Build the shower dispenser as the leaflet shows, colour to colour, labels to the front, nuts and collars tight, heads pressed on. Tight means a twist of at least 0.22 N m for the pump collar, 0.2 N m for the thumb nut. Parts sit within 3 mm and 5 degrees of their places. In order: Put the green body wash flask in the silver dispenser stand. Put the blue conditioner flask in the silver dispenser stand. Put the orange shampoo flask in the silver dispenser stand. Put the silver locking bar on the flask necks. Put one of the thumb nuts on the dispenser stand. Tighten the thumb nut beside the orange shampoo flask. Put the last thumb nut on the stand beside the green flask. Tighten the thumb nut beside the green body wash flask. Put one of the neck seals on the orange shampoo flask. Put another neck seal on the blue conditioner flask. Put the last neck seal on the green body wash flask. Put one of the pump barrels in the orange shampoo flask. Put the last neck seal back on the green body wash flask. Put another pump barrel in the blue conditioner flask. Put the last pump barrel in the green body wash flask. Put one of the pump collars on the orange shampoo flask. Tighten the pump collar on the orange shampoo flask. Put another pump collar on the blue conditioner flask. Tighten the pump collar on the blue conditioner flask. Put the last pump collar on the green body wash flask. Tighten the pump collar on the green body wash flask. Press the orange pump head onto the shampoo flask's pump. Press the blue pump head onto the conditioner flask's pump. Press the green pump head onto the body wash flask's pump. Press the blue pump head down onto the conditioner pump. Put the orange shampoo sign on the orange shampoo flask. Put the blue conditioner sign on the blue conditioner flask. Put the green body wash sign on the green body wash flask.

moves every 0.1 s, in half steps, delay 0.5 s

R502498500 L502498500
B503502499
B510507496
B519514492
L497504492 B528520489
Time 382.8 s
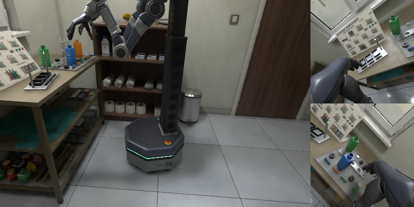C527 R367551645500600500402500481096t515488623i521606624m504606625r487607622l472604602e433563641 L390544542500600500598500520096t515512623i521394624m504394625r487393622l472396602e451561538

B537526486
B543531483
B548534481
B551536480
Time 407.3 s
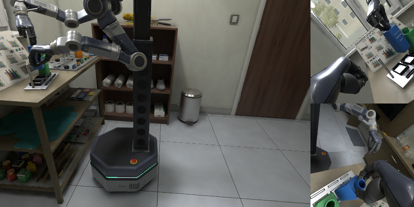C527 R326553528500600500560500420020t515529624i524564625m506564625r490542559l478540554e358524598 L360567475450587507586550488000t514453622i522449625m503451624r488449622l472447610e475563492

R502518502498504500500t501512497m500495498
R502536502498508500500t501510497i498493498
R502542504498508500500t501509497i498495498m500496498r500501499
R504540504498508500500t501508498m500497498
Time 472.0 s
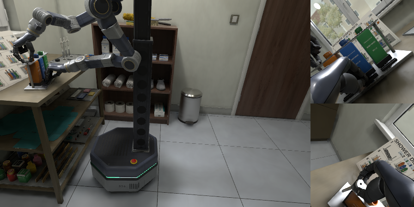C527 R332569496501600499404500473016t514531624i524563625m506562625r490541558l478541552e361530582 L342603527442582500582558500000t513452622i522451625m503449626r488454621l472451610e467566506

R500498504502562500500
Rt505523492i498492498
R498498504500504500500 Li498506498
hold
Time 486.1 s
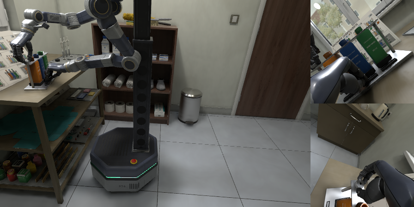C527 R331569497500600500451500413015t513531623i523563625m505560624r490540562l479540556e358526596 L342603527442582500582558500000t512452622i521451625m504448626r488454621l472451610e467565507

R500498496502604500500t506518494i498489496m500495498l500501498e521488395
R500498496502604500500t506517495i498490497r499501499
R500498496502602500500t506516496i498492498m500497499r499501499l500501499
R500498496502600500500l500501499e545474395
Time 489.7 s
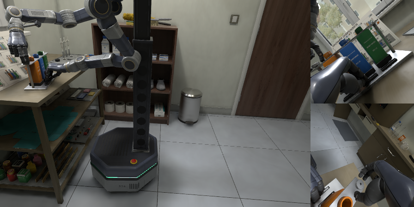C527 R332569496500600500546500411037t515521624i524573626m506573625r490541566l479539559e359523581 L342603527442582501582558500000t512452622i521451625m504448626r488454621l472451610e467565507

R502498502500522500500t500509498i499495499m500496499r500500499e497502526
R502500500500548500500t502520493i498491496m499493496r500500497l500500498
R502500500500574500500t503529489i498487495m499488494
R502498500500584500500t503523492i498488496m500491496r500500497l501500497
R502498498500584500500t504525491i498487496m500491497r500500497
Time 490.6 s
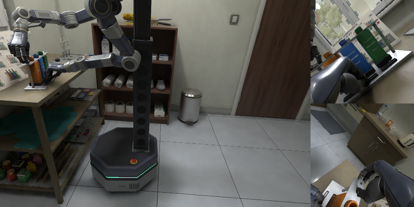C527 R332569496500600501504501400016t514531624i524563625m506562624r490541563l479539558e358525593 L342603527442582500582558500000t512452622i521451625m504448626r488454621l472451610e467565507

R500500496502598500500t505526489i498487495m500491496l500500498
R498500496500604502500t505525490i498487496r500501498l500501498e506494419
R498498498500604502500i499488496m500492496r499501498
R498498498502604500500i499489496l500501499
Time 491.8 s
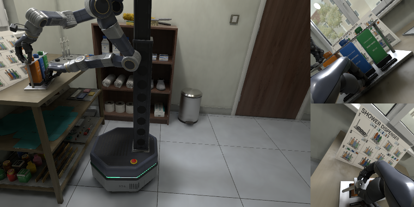C527 R332569496500600499414500551016t512531624i524561624m506562624r490542556l478541551e368522557 L342603527442582500582558500000t512452622i521451625m504448626r488454621l472451610e467565507

Rt503510498i499496499m500497499
R498498502502494498500t499500500i500501500m500501500
R498498502502462498500t499498500i500502500m500502500e478504537
R498500502500424500500t500498500i500503500m500503500
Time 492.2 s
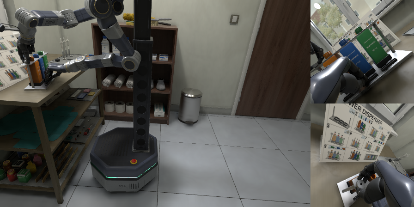C527 R332569496499600500427500569016t513531624i524562625m506562624r490543556l478541551e370521553 L342603527442582501582558500000t512452622i521451625m504448626r488454621l472451610e467565507

R500500504500402498500t501498499i500504500m500504500e456516599
R502500504502396498500t501493500i500508501m500508501r500499502l500499502
R502502504502394500500t502493500r500498506l501498505e471506604
R502502504502394500500r500499505l500499504
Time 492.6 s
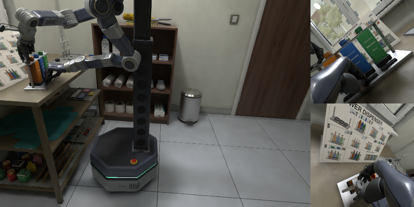C527 R332569496499600500424500564019t512529624i524563625m506563624r490543556l478541551e368521557 L342603527442582501582558500000t512452622i521451625m504448626r488454621l472451610e467565507

R502500504502396498500t501499500i500502500r500499503e487504590
R502500502502398498500r500500502l500500502 Le497506492
R502500502500404500500r500500502e494490557
R500500502498412500500r500500502
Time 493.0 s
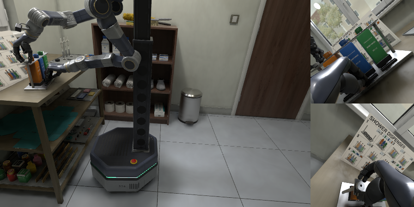C527 R331569496499600500400499497031t513523624i524569625m506570625r490542557l478541552e360524578 L342603527442582501582558500000t512452622i521451625m504448626r488454621l472451610e467565507

R498498502500418498500r500500502l500500502
R500498500500420498500r500500502
R500500500500420498500r500500502
R502502500500418498500l501500501
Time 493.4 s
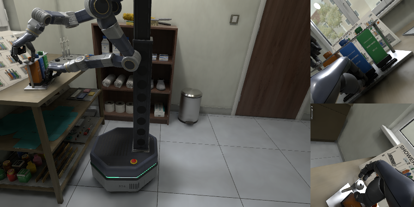C527 R332569496500600501431500428037t515520624i524572625m506572625r490541562l478540556e358523594 L342603527442582500582558500000t512452622i521451625m504448626r488454621l472451610e467566506

R502500500500412500500r500499501e499486438
R502498500498418500500r500499501
R502498500498450500500l500500501
hold
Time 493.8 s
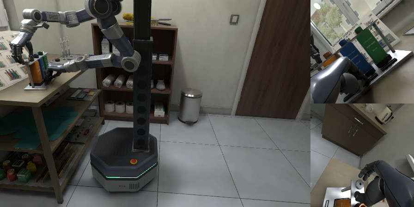C527 R331569496500600501486501401037t515520624i524572625m506572625r490541564l478540558e358524594 L342603527442582500582558500000t512452622i521451625m504448626r488454621l472451610e467566506

hold
hold
hold
R500498500500502500500t500505500i500495500m500495500
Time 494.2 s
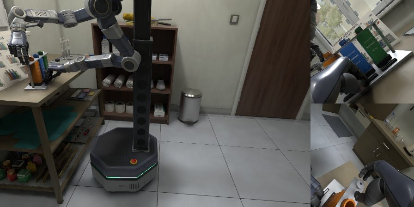C527 R332569496500600500544500410037t515520624i524572625m506572625r490540566l479540559e358522581 L342603527442582501582558500000t512452622i521451625m504448626r488454621l472451610e467566506

R502498500500504500500t500512500i500488500m500488500
R502498502500510500500
R502500502500522500500t500504500i500494500m500495500
R500500502500548500500t501504499i499497499m500499499
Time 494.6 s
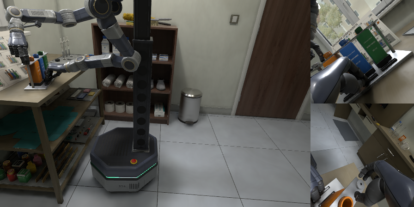C527 R332569496500600500547500412037t515520624i524572625m506572625r490540566l478539560e358522581 L342603527442582501582558500000t512452622i521451625m504448626r488454621l472451610e467566506

R500500502500574500500t503517495i498492497m500494497r500501498l501500498e497508565
R502500502500584500500t504524491i497488495m500490495r500500497
R502498500500582500500t503521493m500491496l501500497e500502538
R502498498498580500500t503522491i498487495m500490495r500500497
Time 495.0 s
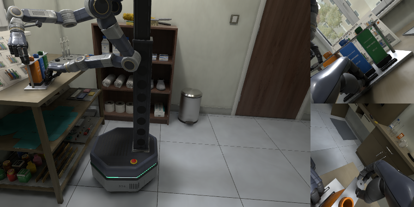C527 R332569496500600500538500408019t514528625i524563626m506562626r490540566l478539560e358523584 L342603527442582501582558500000t512452622i521451625m504448626r488454621l472451610e467566506

R500498498498580500500t503525490i498485495m499488495r500500497l500500498
R500498498500580500500r500500497l500500498
R500498498502586500500t504526490r500500497l500500498
R500498498502594500500i497487495m500490495l500501498e500492444
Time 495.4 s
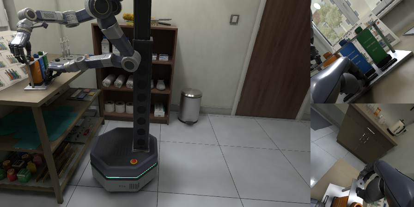C527 R332570496500600501481501402016t515531624i524563625m506562625r490540563l479540558e358524595 L342603527442582500582558500000t512452622i521451625m504448626r488454621l472451610e467566506

R498500498500602502500t504525491r500501497l500501498
R498498498500604502500t504523491i498488496m501491496l500501498e512496408
R498498500500604500500t504523492i498490497m500493497l500501498
R498500500502604500500t504522492m500493497r500501499l500501498e527488395
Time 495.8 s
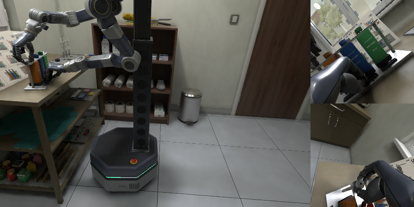C527 R332570496500600500428500431016t514530624i524562625m505561624r490540560l479540555e358523593 L342603527442582500582558500000t512452622i521451625m504448626r488454621l472451610e467566506

R500498500502604500500i498491497
R498498500502602500500t505521493i499492497m500494497r499501499
R500498502502582500500t506521493r499501499
R500498502502542500500m500493497
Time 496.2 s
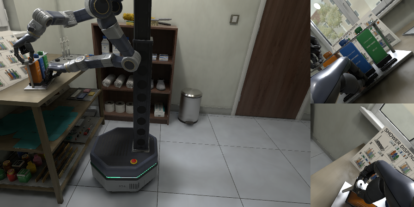C527 R332570496500600499400500500016t513529624i524561625m506561624r490541557l478541552e360523575 L342603527442582500582558500000t512452622i521451625m504448626r488454621l472451610e467566506

R500498502
Rt507523492i498490497m500491497r500501499
Rt507524491m500491496
Rt504514496i499494498m500495498
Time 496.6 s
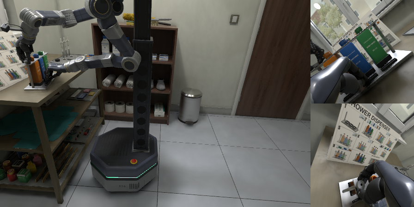C527 R332570496500600499424500566017t512530624i524561625m506562624r490542556l478542551e368520555 L342603527442582501582558500000t512452622i521451625m504448626r488454621l472451610e467566506

R500498502502496500500t500501500i500499500m500500499r500499500
R498498502500474500500t499499500i500501500m500502500
R498498500500436498500t500498500i500503500m500503500e465508566
R500500502502406498500t500498499i500504499m500504500
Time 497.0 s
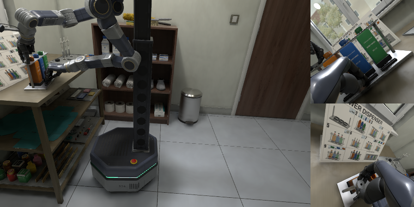C527 R332570496500600500428500569016t513530624i523561625m506561624r490543556l478542551e369520553 L342603527442582501582558500000t512452622i521451625m504448626r488454621l472451610e467566506

R503500506502396498500t501495500i500508500m500507500r500499502l500499501e459506603
R503500506502396498500t501494500i500508501m500507501r500499506l500499504
R504500504502396498500t502494501r500499505l500499503e476504601
R504502502500396498500t502498500i500503500m501503500l501499505
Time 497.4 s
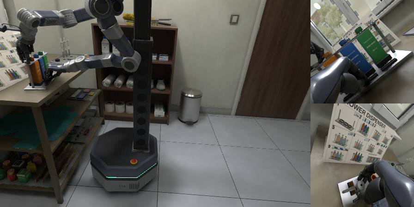C527 R331569496499600499413499550022t512526624i524562625m506564624r490542556l478542551e366521560 L342603527442582501582558500000t512452622i521451625m504448626r488454621l472451610e467566506

R502500502500398500500m501502500r500500502e492504581
R502498502500402500500i500501500r500500502l500500503e495492565
R502498500500410498500t500501500r500500502l500500502e495484545
R500498500500416498500r500500502l500500502
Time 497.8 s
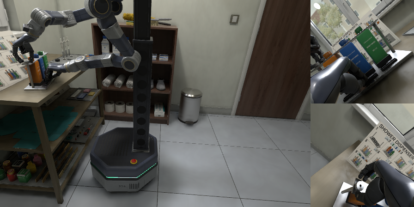C527 R331569496500600500403500475036t514520624i524571626m506571625r490541561l478541554e358522582 L342603527442582501582558500000t512452622i521451625m504448626r488454621l472451610e467566506

R500498500498420500500r500500502
R500498500498420498500r500500502
R500500500500418498500r500500502l501499501
R502500498500414500500
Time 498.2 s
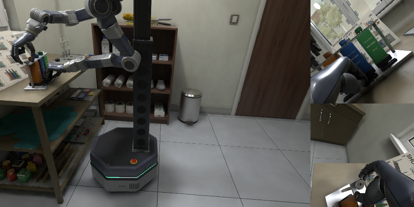C527 R332569496500600501445501417037t515520624i524573626m507573625r490540563l478540558e357521596 L342603527442582500582558500000t512452622i521451625m504448626r488454621l472451610e467566506

R502500500500414500500
R502498500498440500500
R502498500498476500500e499486476
hold
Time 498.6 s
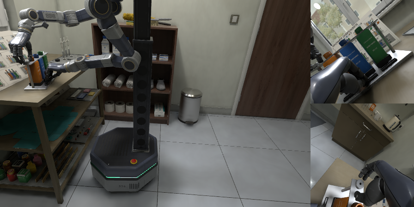C527 R331569496500600501503501400037t515521624i524573626m507573625r490540565l478540559e357523593 L342603527442582500582558500000t512452622i521451625m504448626r488454621l472451610e467566506

hold
R502500500
hold
hold
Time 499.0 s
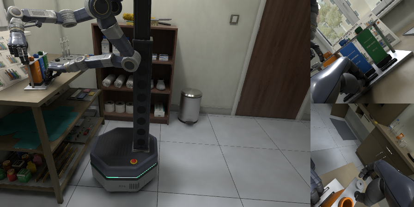C527 R332569496500600500545500411037t515521624i524573626m507573625r490540566l479539560e358521582 L342603527442582501582558500000t512452622i521451625m504448626r488454621l472451610e467566506

R504500500
hold
hold
R500498502500502500500t500502500i500497500m500498500
R500498502500504500500t500510500i500488500m500490500
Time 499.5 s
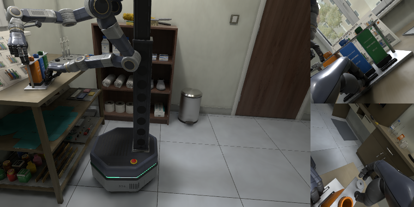C527 R331569496500600500545500411037t515521624i524573626m507573625r490540566l479539560e358521582 L342603527442582501582558500000t512452622i521451625m504448626r488454621l472451610e467566506

R502498502500510500500t500511500m500488500
R502500502500520500500t500509500i500493499m500493500
R500500502500548500500t500499500
R500500502500574500500t502510497i499492498m499496498r500500499l500500499
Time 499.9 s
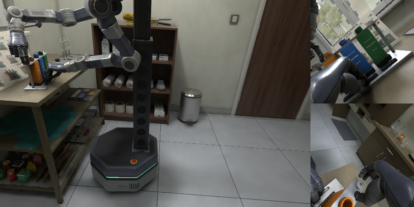C527 R332569496500600500544500410036t515521624i524572626m507573625r490540566l479539560e358521582 L342603527442582501582558500000t512452622i521451625m504448626r488454621l472451610e467566506

R500498502500582500500t503522492i498486496m499490495r500500497l500500497e496494555
R500498500500580500500t504531487i497482494m499486493l501500497e496488537
R500498500500580500500t504529488r500500497
R502498500500580500500i496482494m500487495r500500497l501501497
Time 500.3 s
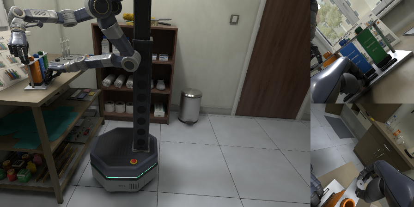C527 R332569496500600500526500403020t514528625i524563625m507563625r490540566l479539560e358523588 L342603527442582501582558500000t512452622i521451625m504448626r488454621l472451610e467566506

R500498500500578500500t505527489i496483494m500488495
R500498500500582500500t504524491i496484494m500489496r500500497
R500500500500594500500t504522492i497486495m499491496r500500497l500500498
R500500500500600502500t503517495i498489496m500493498l500500498
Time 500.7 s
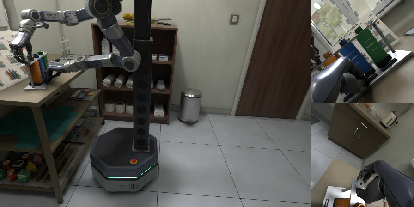C527 R332569496500600500466500406016t514531624i525562626m506562624r490540563l479539557e357521597 L342603527442582500582558500000t512452622i521451625m504448626r488454621l472451610e467566506

R498500500500602502500t503517495m500494498r500501497l500500498e511494410
R498500500500602500500t503515496i498490497m500495498l500501498
R500500500502602500500t503515495i498491497m500496498
R500500500502602500500t503515496i498492498r499501499e537492396
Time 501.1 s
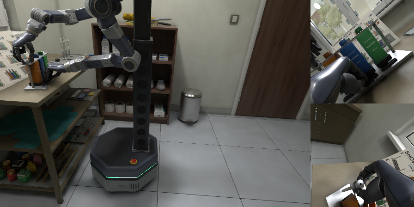C527 R332569496501600500416500445016t514530624i524562626m506561624r490540560l479540554e357521590 L342603527442582500582558500000t512452622i521451625m504448626r488454621l472451610e467566506

R500500500500602500500m500497499l500501499
R502498502500578500500t504519494i499491497m500495498r500502499
R502500502502538500500t505520494
Rt505519494
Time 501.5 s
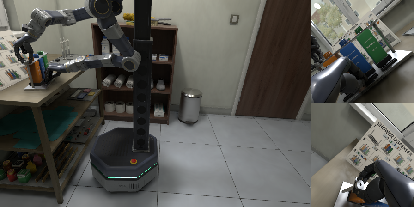C527 R332569496500600500402500519017t514528624i524561625m506561625r490541557l479541552e361521570 L342603527442582500582558500000t512452622i521451625m504448626r488454621l472451610e467566506

Rt505516496i498492497m500495498
Rt505518495i498491497
R500500502500498500500t502509498i499495499m500497499
R498500502500494500500t499500500i500499500m499500500
